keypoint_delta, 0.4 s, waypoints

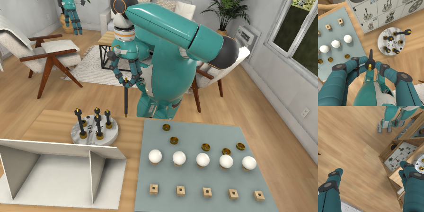R -425 321 1015, 0 100 0, 65 0 -76, 126, tips 0 -75 146, 12 74 147, -12 74 147. L -82 334 546, 0 100 0, -90 0 43, 15, tips 0 17 144, 12 -15 146, -12 -15 146. Base. Camera 646, 6 62 78, 100 -10 0

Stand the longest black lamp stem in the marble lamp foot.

R500500500500500500500500500m500500500 L343524543512499493485499506t500487495i500510496m500512496 B500500500
